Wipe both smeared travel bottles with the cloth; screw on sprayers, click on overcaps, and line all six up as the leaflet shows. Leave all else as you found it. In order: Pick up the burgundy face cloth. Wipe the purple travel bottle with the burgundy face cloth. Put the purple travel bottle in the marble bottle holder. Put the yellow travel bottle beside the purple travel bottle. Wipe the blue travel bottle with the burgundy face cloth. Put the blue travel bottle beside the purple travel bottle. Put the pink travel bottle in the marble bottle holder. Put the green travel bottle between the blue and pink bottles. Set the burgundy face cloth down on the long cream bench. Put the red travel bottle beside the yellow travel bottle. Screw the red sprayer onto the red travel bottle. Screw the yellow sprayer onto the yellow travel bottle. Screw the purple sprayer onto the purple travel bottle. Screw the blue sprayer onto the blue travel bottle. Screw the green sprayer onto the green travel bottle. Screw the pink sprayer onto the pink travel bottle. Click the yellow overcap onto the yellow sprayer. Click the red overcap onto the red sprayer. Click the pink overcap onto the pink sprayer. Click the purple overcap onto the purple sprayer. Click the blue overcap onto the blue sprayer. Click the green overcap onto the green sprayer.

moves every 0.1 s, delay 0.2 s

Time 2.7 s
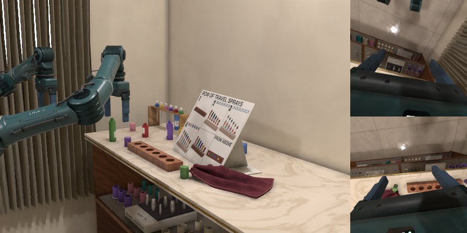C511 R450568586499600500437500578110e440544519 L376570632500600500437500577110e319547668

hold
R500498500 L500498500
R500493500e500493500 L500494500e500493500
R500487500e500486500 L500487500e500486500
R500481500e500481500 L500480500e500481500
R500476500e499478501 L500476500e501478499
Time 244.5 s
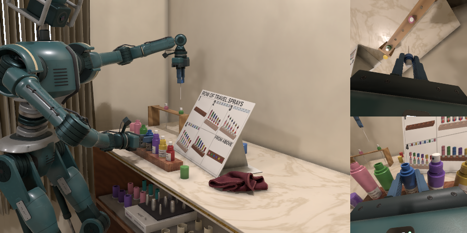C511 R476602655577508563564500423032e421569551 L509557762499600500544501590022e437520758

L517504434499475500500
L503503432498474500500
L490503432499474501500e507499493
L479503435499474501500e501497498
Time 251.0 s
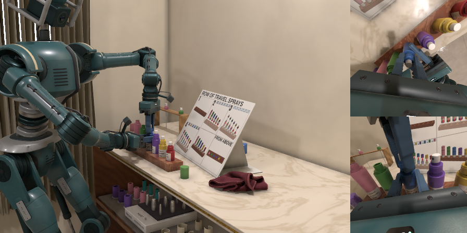C511 R477602655577509563564500423032e422568552 L474595654497600500458499409022e466521726

L501501499499534499500
L501501499500514500500
hold
hold
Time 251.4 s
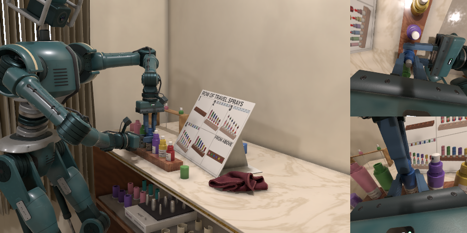C511 R477602655577508563564500423032e422568552 L474596653498600501413499451022e466521725

L500501500499499500514
L500501500499499500509
hold
hold
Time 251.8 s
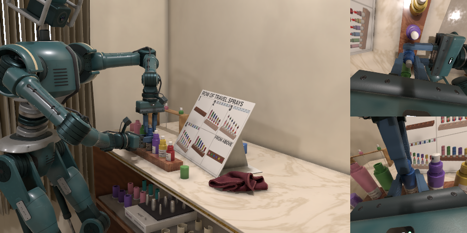C511 R476602655577508564564500423032e422568552 L474596653498600501413498451030e467521725

L501500500500496500500
L501500500500477500500e500497499
L501500500500455501500
L500499500500444501500
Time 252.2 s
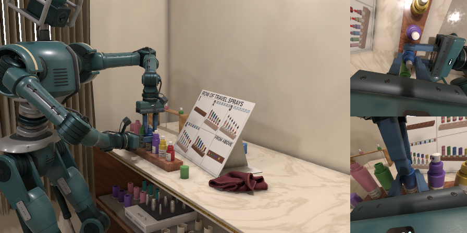C511 R476602655577508564564500423032e422568552 L474596653498600501416498447031e466521725

L500499501500442501500
L500500501500442501500e499499502
L500500501500442501500
L500500500500442501500
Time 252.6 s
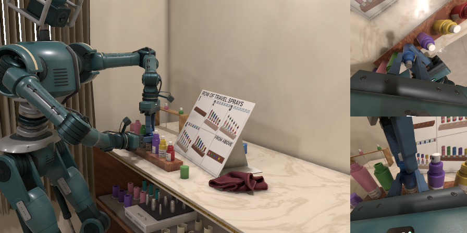C511 R476602655577508564564500423032e422568552 L474596654498600499479499402031e466522726

L500501500500442501500
L500500500500442501500e499501502
L500500501500442502500
L500499501500442502500e499499502
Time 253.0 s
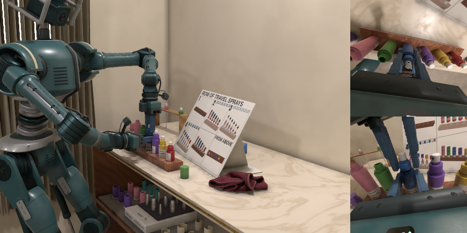C511 R476602655577508564564500423032e421567552 L474596654499600498559499419031e466522727

L500499501500442501500
L499500500500442501500
L499500500500442501500e501500498
L499500500500442501500
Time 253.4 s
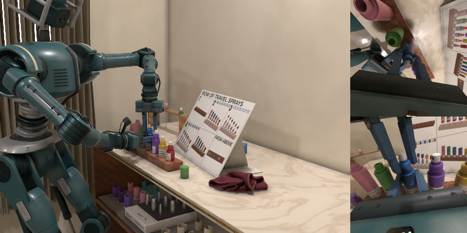C511 R476602655577508564564500423032e422568552 L474596654501600498600499490031e465522728

L499501500500442501500
L499501500500441501500e501503498
L500500499500441501500
L500499499499441501500e501500497
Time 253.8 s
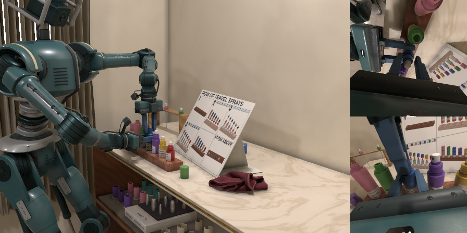C511 R476602655577508564564500423032e422568552 L474596654502600500574499568031e465523727

L499500499499442501500
L499500500500442501500
L500500500500441502500e501502498
L501500499500442501500
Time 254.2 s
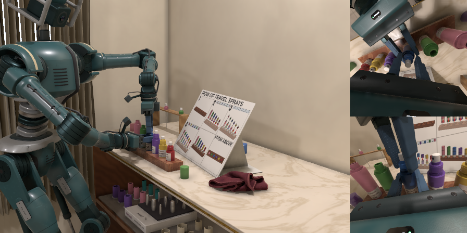C511 R476602655577508564564500423032e422568552 L474596654502600501498499600031e466523726

L500500499500446501469
L500500500500465501500
L500500500
hold
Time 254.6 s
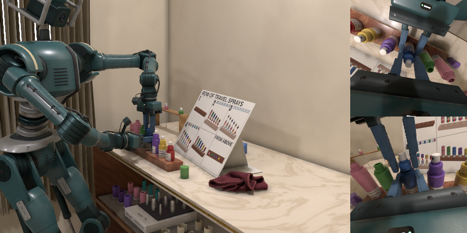C511 R476602655577508564564500423032e422568552 L474596653500600502428498569024e466525725

R500500500 L500500500500504499500
L500500500500523499500e500496500
L500500501500545499500
L500501501500556499500
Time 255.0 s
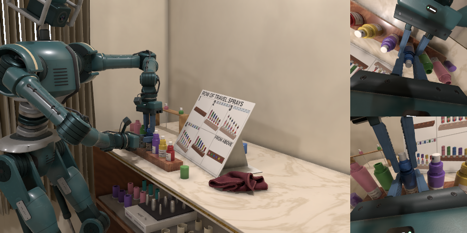C511 R477602655577508564564500423032e422568552 L474596653501600502428499569022e466525726

Re501500500 L500501501500558499500e499498502
L500501501500558499500
L500501501500558498500
L501501501500558498500e498497504
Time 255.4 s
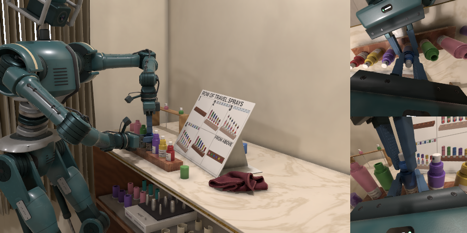C511 R476602655577508564564500423032e422568552 L474596654501600501499499600022e466524726

L501501501500559499500
L501501501501558499500
L501501501500559498500e499498502
L501501501500558498500
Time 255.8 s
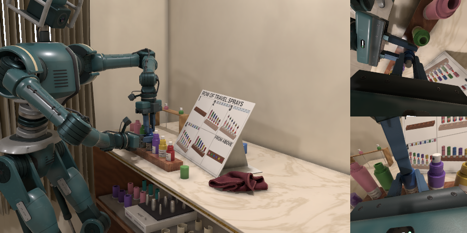C511 R477602655577509563564500423032e422568552 L474596654501600499574500567022e465523727

L502501501500558498500
L502501501500558498500e500496499
L502501500500558498500
L502501500500558497500
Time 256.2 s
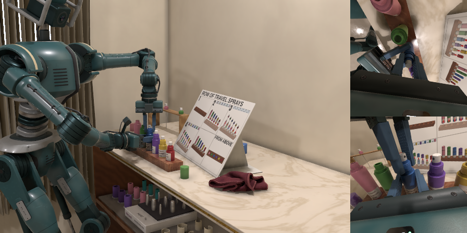C511 R477602655577508564564500423032e422568552 L474596654500600497599500489022e465523728

L502501500500558497500
L502501500500559498500
L502501499499558498500e501496497
L502501499499558498500
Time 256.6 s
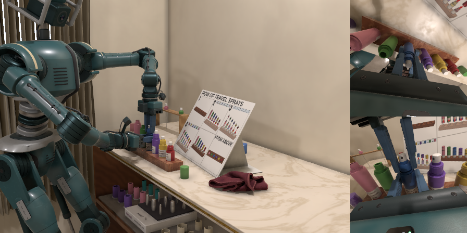C511 R477602655577509564564500423032e422567552 L474596654498600498559500419022e466522727

L502501499499558498500
L501501499499559498500
L500502499499559498500e501499498
L499502499499560498500
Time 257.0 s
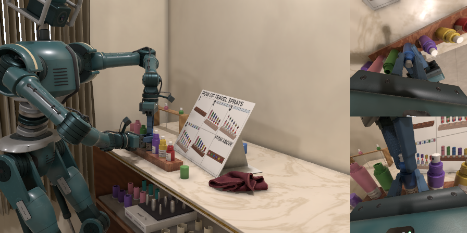C511 R477602655577509563563500423031e422567552 L474596654497600500480499402023e466521726

L499501499500556499500
L499499500500537500500
R499500501499498500514 L500497500500515500515
L500496500499503500511
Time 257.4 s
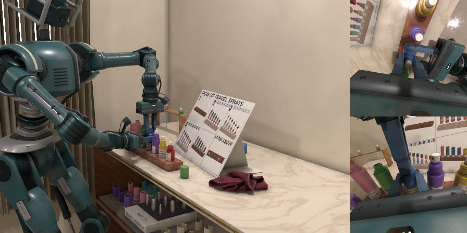C511 R477602655578508562563500422031e422568552 L474596653498600501416499446023e467521725

L500497499
hold
hold
hold
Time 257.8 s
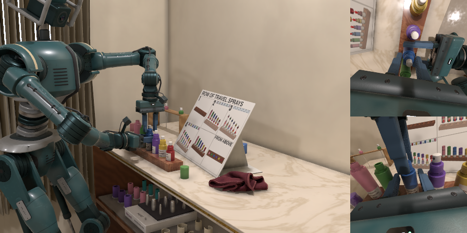C511 R476602655577509564564500423045e422567552 L474595653498600501413499451034e466521725

R489500490 L502484506501495500500e496488507
R477499484 L505468514501487500510
R471497494 L510466527500472500500
R471495512 L515475540500458500500
R475495524 L519486549501451500500
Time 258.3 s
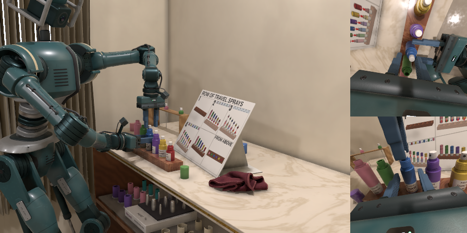C511 R472602651577509564564500423045e420568548 L475589656498600501417499444038e465517728

R481495525 L520494551501450500500e473501534
R490497516 L520499552501451500500e472503532
L521500553500450500500e471506530
R500500501 L521501553500449500500e473508525
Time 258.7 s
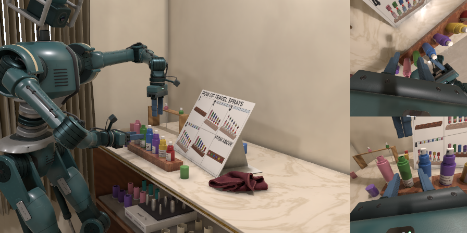C511 R461600659577509564564500423045e419571552 L482582674498600501469500405044e454517743

L520501552501450500500e476507520
L520500553501450500500e478507517
L520500553500450500500e480506514
L521500553500450500500
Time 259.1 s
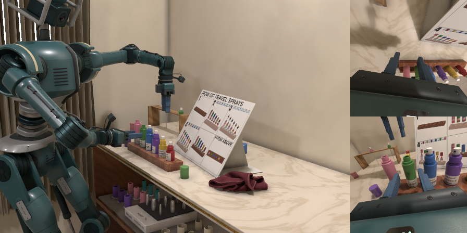C511 R460600660576509564564500423045e419572553 L490582697499600500541500409044e443519754

L521500552500450500500
L520501552500450500500
L519501552500451500500
L518500547500456500500
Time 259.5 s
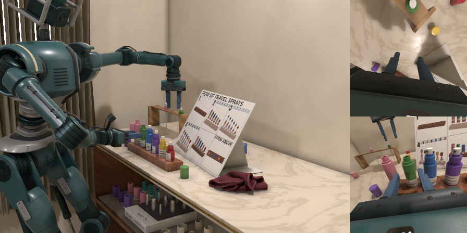C511 R461600660576509564564500423045e419572553 L499582719499600500591500459044e435522759

L515500538500464500500
L509500521500479500500
L504500508
L501500500501499500500
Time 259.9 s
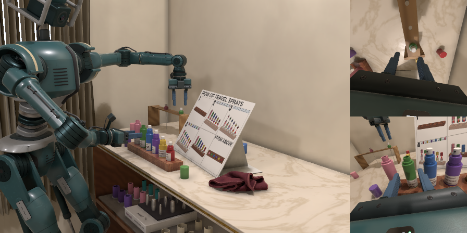C511 R461600660576509564564500423045e419572553 L506582738500600499598501522044e434523760

hold
hold
R505500504 L500514501
R511499508 L501527501
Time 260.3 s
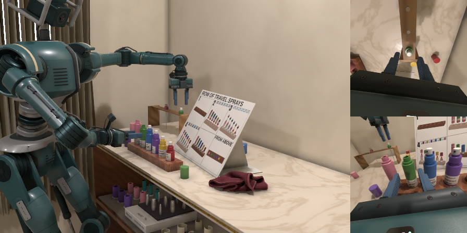C511 R461600660576509564564500423045e419572553 L507582740500600500596500529044e434523759

R515499511 L501530502
R514500511 L501522501499500499460
R513500509 L500511500499500499460
R512499509 L499504500500500500460
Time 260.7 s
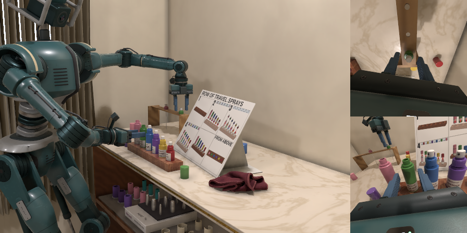C511 R464599663576509564564500423045e421571556 L507590741499600500596501529044e435524759

R508500506 L500501500500500500467
hold
L500500500500500500500
R500500500500500500460
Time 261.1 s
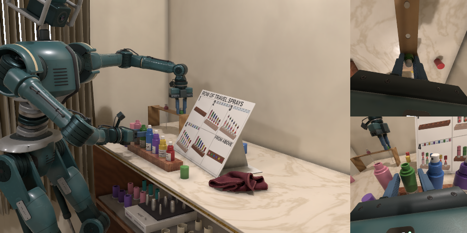C511 R469599667576509564564500423045e423571560 L507593741500600500596500529023e435525759

R500500500500500500460
R500500500500500500460
R500500500500500500465
hold
